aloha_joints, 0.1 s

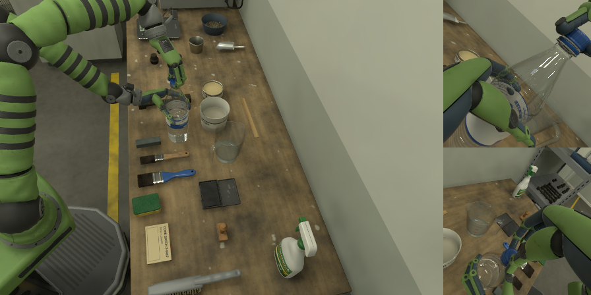R joints -48 46 -62 73 -16 88 106, 642 -281 319, 1 0 -100, -34 -94 -1, 25, tips 14 21 147, 24 63 144, 5 59 143. L joints -31 57 3 98 -15 -35 67, 633 -309 174, 2 -94 -34, -100 -2 0, 82, tips 14 6 147, 23 -89 144, 6 -92 146. Torso joints 531. Camera 88 -789 1002, 51 26 -82, 56 -83 8
[-0.538, 0.996, 0.058, 1.710, -0.261, -0.606, 1.165, 0.69, 0.014, 0.006, 0.147, 0.023, -0.089, 0.144, 0.006, -0.092, 0.146, -0.832, 0.809, -1.084, 1.274, -0.275, 1.542, 1.850, 0.21, 0.014, 0.021, 0.147, 0.024, 0.063, 0.144, 0.005, 0.059, 0.143, 0.531]

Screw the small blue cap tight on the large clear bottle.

[-0.549, 0.993, 0.049, 1.715, -0.236, -0.607, 1.158, 0.41, 0.016, -0.009, 0.149, 0.022, -0.075, 0.143, 0.005, -0.084, 0.145, -0.828, 0.813, -1.084, 1.269, -0.271, 1.551, 1.857, 0.09, 0.021, 0.041, 0.147, 0.021, 0.049, 0.139, 0.005, 0.053, 0.140, 0.531]
